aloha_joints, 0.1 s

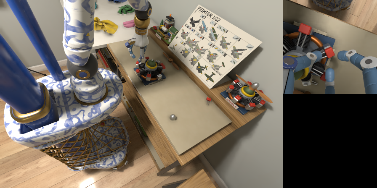R joints 14 7 35 129 -5 45 -56, 368 104 957, 0 0 -100, 18 98 0, 33, tips 0 -25 147, 21 12 147, -21 12 146. Torso joints 518. Base. Camera 37 -445 1451, 35 49 -80, 88 -47 10
[0.249, 0.118, 0.605, 2.253, -0.096, 0.792, -0.974, 0.24, 0.000, -0.025, 0.147, 0.021, 0.012, 0.147, -0.021, 0.012, 0.146, 0.518, 0.000, 0.000, 0.000]

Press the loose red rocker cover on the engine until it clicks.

[0.248, 0.116, 0.601, 2.248, -0.093, 0.798, -0.952, 0.24, 0.000, -0.025, 0.147, 0.022, 0.012, 0.147, -0.022, 0.013, 0.147, 0.518, 0.000, 0.000, 0.000]
